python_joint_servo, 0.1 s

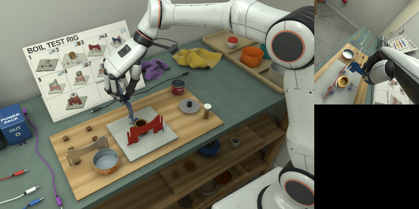R joints -13 19 89 19 80 -116, 582 274 1034, 3 4 -100, -2 100 4, 0, tips 21 57 176, 33 76 177, 9 74 178, -14 61 79, -31 60 73. Torso joints 463. Base. Camera -64 503 1629, 64 -35 -68, -49 -87 0
arm.servo_j([-0.234, 0.326, 1.549, 0.335, 1.396, -2.023])
arm.gripper.move(0.000)
arm.move_thumb(0.021, 0.057, 0.176)
arm.move_index(0.033, 0.076, 0.177)
arm.move_middle(0.009, 0.074, 0.178)
arm.move_ring(-0.014, 0.061, 0.079)
arm.move_little(-0.031, 0.060, 0.073)
torso.move(0.463)
base.move(0.000, 0.000, 0.000)

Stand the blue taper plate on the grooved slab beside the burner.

arm.servo_j([-0.184, 0.403, 1.420, 0.152, 1.749, -2.379])
arm.move_thumb(0.022, 0.070, 0.172)
arm.move_index(0.032, 0.071, 0.175)
arm.move_middle(0.008, 0.066, 0.174)
arm.move_ring(-0.014, 0.062, 0.079)
